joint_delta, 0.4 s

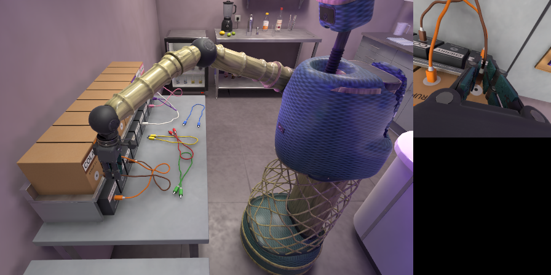R joints 115 -5 53 55 -53 -73 56, 919 177 1043, 12 -2 -99, 14 99 0, 15. Torso joints 615. Base. Camera 675 780 1637, -12 -78 -61, -99 15 1

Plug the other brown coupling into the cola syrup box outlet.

R489496508481487499495485 B500500500
